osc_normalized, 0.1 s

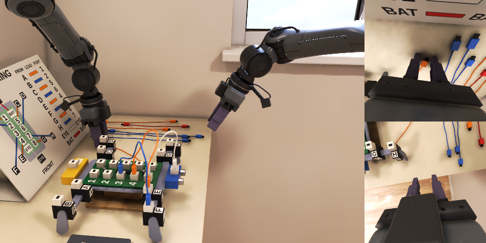R 407 44 113, 0 50 -86, 100 0 0, 32. L 444 396 14, -2 -14 -99, 99 -12 0, 28. Base. Camera -531 21 504, 92 11 -38, 12 -99 0

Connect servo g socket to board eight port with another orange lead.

[0.000, 0.000, 0.000, 0.000, 0.000, 0.000, 0.32, -0.001, -0.001, 0.000, 0.016, -0.012, 0.000, 0.41, 0.000, 0.000, 0.000]
